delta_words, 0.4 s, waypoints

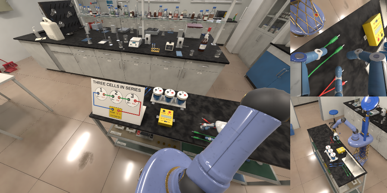R 405 648 276, -55 82 17, -14 -29 95, 52, tips 0 -41 143, 26 15 133, -26 15 134. Base. Head 15 47. Camera 704, 0 73 68, 100 0 0

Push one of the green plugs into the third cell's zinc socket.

R right 1 down 1 tipaway 0 close 22t500516489i492495500m508496499 E500500
